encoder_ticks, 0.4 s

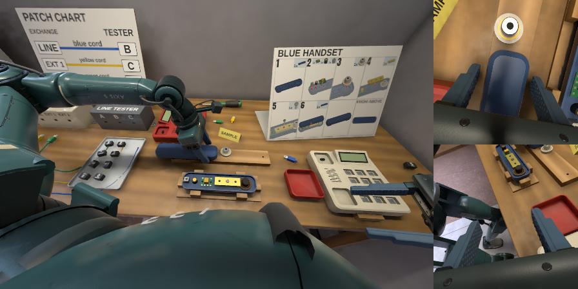R joints -10 70 17 131 129 -76 -60, 282 -198 120, -9 86 -50, 100 9 -1, 66. L joints 94 63 -98 128 -88 66 -9, 372 165 36, 10 -32 -94, -96 -29 0, 66. Torso joints 290. Base. Head 21 48. Camera 103 28 396, 63 24 -74, 35 -94 0
1931,2840,2237,3535,3521,1186,1370,66,3123,2763,934,3509,1045,2800,1950,66,290,0,0,2048,2283,2593

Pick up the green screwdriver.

1930,2841,2239,3536,3521,1185,1372,66,3153,2758,959,3511,1079,2837,1958,50,290,0,0,2048,2283,2593
